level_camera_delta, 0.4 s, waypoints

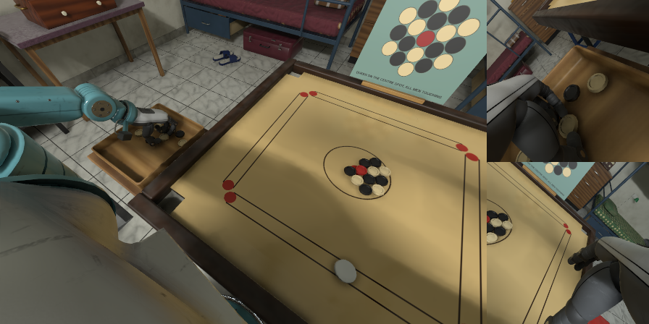R 397 271 50, 0 100 0, 67 0 74, 96, tips 15 -12 123, 21 106 124, 4 106 125. L -256 480 443, 0 100 0, -66 0 -75, 15, tips 17 -25 107, 17 -67 108, 7 -44 68. Camera 1141, 0 81 59, 100 0 0

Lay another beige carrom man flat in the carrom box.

R500500500 L500500500500500500501t500501500i500499500m500500499
